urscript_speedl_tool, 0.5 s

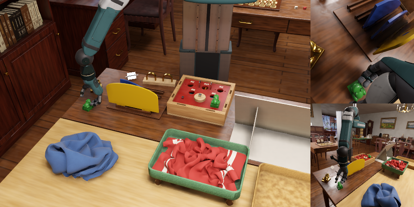R -358 918 1217, -59 80 13, 78 60 -17, 44, tips 15 17 124, 21 76 126, 4 76 126. Base. Camera 972, -3 62 78, 100 5 0

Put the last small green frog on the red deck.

speedl(in_tool([0.002, 0.017, 0.023, 0.00, -0.01, -0.02]), a=5)
rq_move(139)
set_thumb([0.000, 0.000, 0.000])
set_index([0.000, 0.000, 0.000])
set_middle([0.000, 0.000, 0.000])
set_base([0.000, 0.000, 0.000])
